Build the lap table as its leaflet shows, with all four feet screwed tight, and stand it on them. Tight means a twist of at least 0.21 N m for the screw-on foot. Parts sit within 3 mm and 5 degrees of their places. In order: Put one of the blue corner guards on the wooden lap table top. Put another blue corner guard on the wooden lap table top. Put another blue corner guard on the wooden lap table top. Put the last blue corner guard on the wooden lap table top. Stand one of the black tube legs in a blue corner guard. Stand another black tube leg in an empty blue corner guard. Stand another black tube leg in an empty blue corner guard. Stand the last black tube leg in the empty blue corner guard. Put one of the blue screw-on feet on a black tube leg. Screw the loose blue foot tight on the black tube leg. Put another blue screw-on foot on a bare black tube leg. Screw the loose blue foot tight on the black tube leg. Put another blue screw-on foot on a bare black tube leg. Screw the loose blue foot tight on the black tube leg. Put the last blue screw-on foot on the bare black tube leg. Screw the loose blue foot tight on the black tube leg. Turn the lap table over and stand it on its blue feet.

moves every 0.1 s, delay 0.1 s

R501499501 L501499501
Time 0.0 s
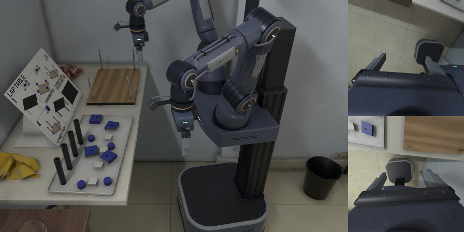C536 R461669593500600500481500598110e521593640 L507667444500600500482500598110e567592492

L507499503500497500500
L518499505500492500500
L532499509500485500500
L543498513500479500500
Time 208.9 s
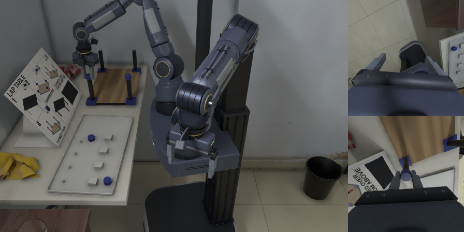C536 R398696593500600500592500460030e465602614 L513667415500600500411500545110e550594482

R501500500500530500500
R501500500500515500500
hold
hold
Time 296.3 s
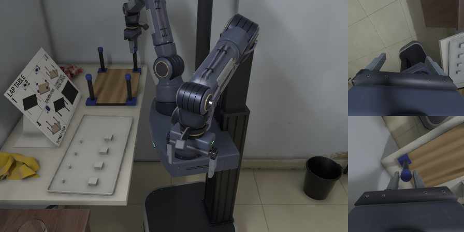C536 R445696671500600500464500407037e477597611 L513666415500600500411500545110e550594482

R501499500500440500500
R500499499500438500500
R500499499500438500500
R500500500500438500500
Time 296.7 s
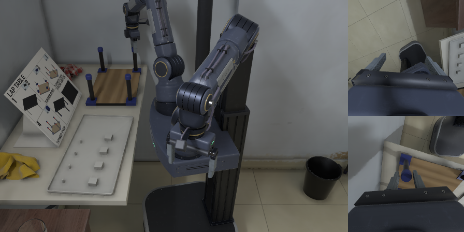C536 R445695671500600500555500416037e478597612 L513666415500600500411500545110e550594482

R500500500500438500500
R500500500500439500500
R500499499500438500500
R501499500500438500500
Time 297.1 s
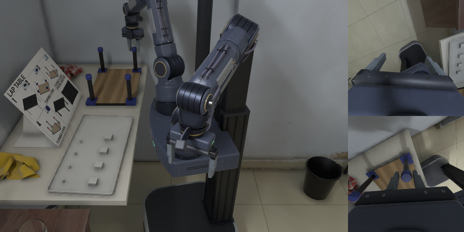C536 R445696671500600500598500478037e478597612 L513666415500600500411500545110e550594482

R501499499500438500500
R500500499500438500500
R500500499500439500500
R500499500500438500500
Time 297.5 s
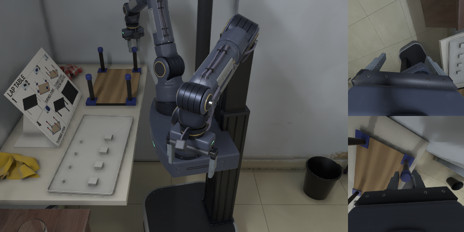C536 R445696670500600500579500562037e479597613 L513666415500600500411500545110e550594482

R501499500500439500500
R501499500500438500500
R501500499500439500500
R501499499501438500500
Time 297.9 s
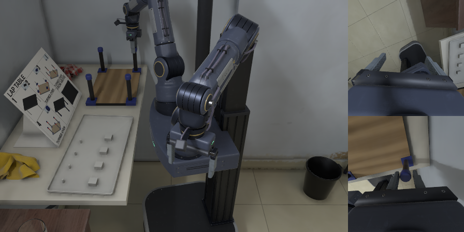C536 R445696670500600500504500600037e480597613 L513666415500600500411500545110e550594482

R500499499501437500500
R500499499500441500500
R500500500500454500500
R500500500500472500483
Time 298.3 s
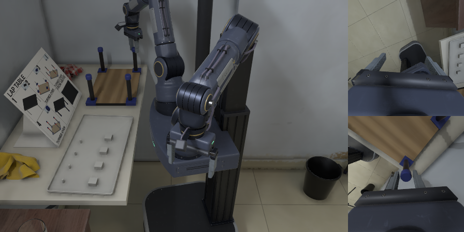C536 R445696670500600500427500569037e481597614 L513666415500600500411500545110e550594482

R500500499500487500500
hold
hold
R501499500500500500500
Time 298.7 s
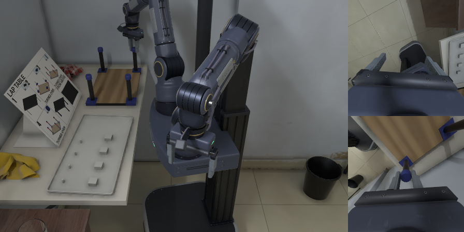C536 R445696670500600500416500555029e481597614 L513666415500600500411500545110e550594482

hold
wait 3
R501499500500525500500
R501500500500549500500
R501500500500561500500
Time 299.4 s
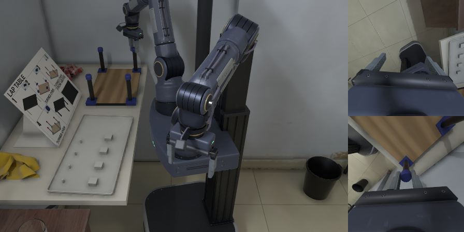C536 R445696670500600500430500571028e481597614 L513666415500600500411500545110e550594482

R500500500500562500500e501500501
R500500500500562500500
R500500500500562500500
R500499500500563500500
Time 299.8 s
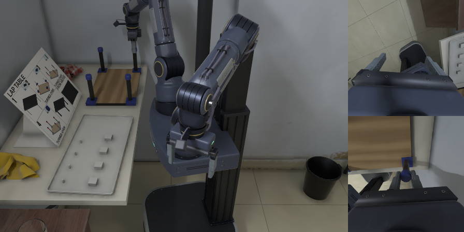C536 R445696670500600500511500599028e481597614 L513666415500600500411500545110e550594482

R500499500500561500500
R500499500500562500500
R501499500500561500500
R501499500500562500500
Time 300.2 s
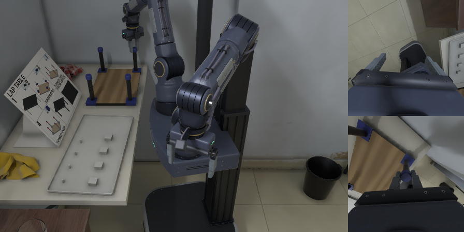C536 R445696670500600500583500556028e480597613 L513666415500600500411500545110e550594482

R501500500500563500500
R501499500500562500500
R500499500500563500500
R500499500500562500500
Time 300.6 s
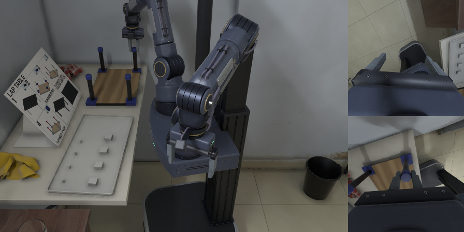C536 R445696670500600500596500473029e479597613 L513666415500600500411500545110e550594482

R500499500500563500500
R500500500500564500500
R500500500500563500500
R499500499500563500500
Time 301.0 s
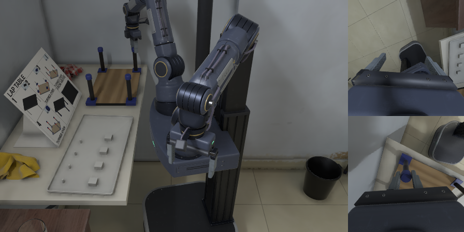C536 R445696671500600500540499408030e478597612 L513666415500600500411500545110e550594482

R499500500500560500500
R499500500500546500500
R500500500500530500500
R501500500500515500500
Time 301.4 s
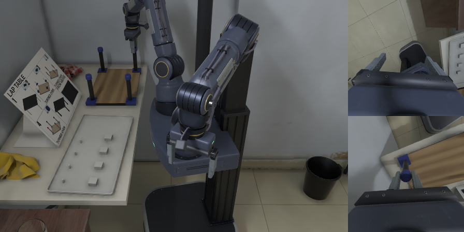C536 R445696671500600499469499405029e476597612 L513666415500600500411500545110e550594482

hold
hold
R500500500501501500515
R500500500501501500512
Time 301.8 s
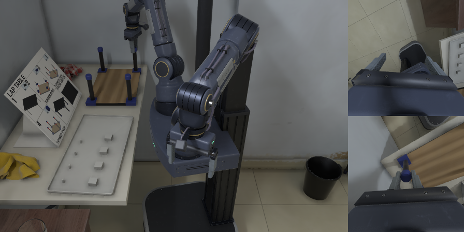C536 R445696671500600499462499408028e476597611 L513666415500600500411500545110e550594482

hold
hold
hold
R501500499500500500500
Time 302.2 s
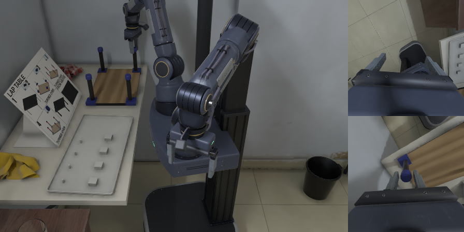C536 R445696671500600500461500408040e476597611 L513666415500600500411500545110e550594482

hold
hold
R500499500
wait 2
R499485498500499500500 L490501506498505501500
R497472494500496499500 L478502513496512502493
